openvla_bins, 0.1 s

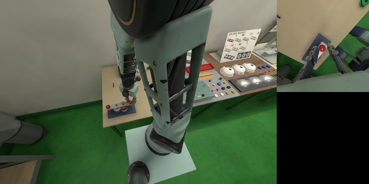R -54 64 653, 1 57 82, 90 36 -25, 37. Base. Camera 707, 0 -56 -83

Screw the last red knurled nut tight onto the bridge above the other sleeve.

128 128 128 128 129 131 29 128 128 128
